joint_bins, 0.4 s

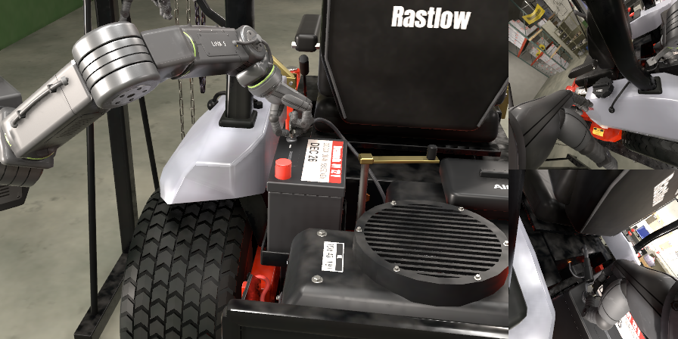R joints -23 133 23 102 91 -57 59, 547 -371 1306, 0 -10 -100, 93 -36 3, 3, tips 15 27 90, 15 48 92, 5 38 54, -8 35 49, -18 35 44. L joints 159 3 -108 81 124 -81 70, 404 -81 1496, 0 0 -100, -100 0 0, 81, tips 13 10 103, 18 -89 104, 3 -90 105, -11 -90 102, -24 -88 86. Torso joints 880. Camera -148 -1189 1780, 53 72 -45, 81 -59 0

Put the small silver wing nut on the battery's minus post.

128 128 128 128 128 128 128 24 128 123 129 128 133 129 128 128 128 128 129 127 128 128 128 128 128 128 128 128 128 128 255 128 128 128 128 128 128 128 128 128 128 128 128 128 128 128 128
